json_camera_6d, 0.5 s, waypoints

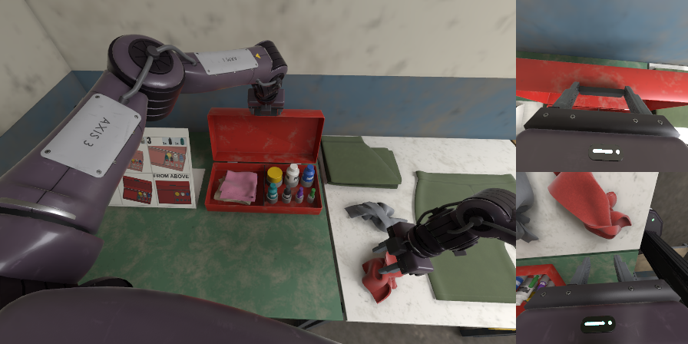R 330 236 607, -25 59 77, -3 79 -62, 44. L 28 -215 796, 3 11 99, 100 3 -3, 83. Base. Head 17 52. Camera 757, 0 -62 -79
{"right": {"position": [0.330, 0.236, 0.607], "rotation": [0.967, 0.181, 0.178, -0.034, 0.785, -0.618], "gripper": 0.044}, "left": {"position": [0.028, -0.215, 0.796], "rotation": [0.031, -0.993, 0.111, 0.999, 0.028, -0.030], "gripper": 0.083}, "base": [0.000, 0.000, 0.000], "head": [0.300, 0.902]}

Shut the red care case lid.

{"right": {"position": [0.330, 0.236, 0.607], "rotation": [0.967, 0.181, 0.178, -0.034, 0.785, -0.618], "gripper": 0.044}, "left": {"position": [0.028, -0.214, 0.796], "rotation": [0.031, -0.994, 0.105, 0.999, 0.028, -0.030], "gripper": 0.068}, "base": [0.000, 0.000, 0.000], "head": [0.301, 0.902]}
